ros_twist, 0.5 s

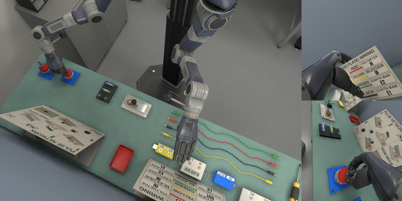R 501 -396 94, -1 0 -100, 49 87 0, 21, tips 15 28 125, 24 63 126, 6 64 125, -10 40 66, -21 39 60. L 506 381 323, 46 19 -87, -80 -33 -50, 96, tips 15 12 123, 21 -106 124, 4 -106 125, -13 -107 122, -28 -104 102. Base. Camera 655 374 1181, -26 -22 -94, -60 80 -2

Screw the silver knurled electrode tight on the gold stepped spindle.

right_twist: {linear: {x: -0.001, y: 0.000, z: 0.000}, angular: {x: -0.02, y: 0.00, z: -1.95}}
right_gripper: {position: 0.003}
right_thumb: {thumb_x: 0.002, thumb_y: 0.015, thumb_z: -0.003}
right_index: {index_x: -0.001, index_y: -0.010, index_z: -0.002}
right_middle: {middle_x: 0.001, middle_y: -0.009, middle_z: -0.002}
right_ring: {ring_x: 0.000, ring_y: 0.000, ring_z: -0.009}
right_little: {little_x: 0.001, little_y: 0.002, little_z: -0.009}
left_twist: {linear: {x: -0.001, y: 0.001, z: 0.000}, angular: {x: 0.00, y: 0.00, z: 0.00}}
left_gripper: {position: 0.096}
left_thumb: {thumb_x: 0.000, thumb_y: 0.000, thumb_z: 0.000}
left_index: {index_x: 0.000, index_y: 0.000, index_z: 0.000}
left_middle: {middle_x: 0.000, middle_y: 0.000, middle_z: 0.000}
left_ring: {ring_x: 0.000, ring_y: 0.000, ring_z: 0.000}
left_little: {little_x: 0.000, little_y: 0.000, little_z: 0.000}
cmd_vel: {linear: {x: 0.000, y: 0.000}, angular: {z: 0.000}}
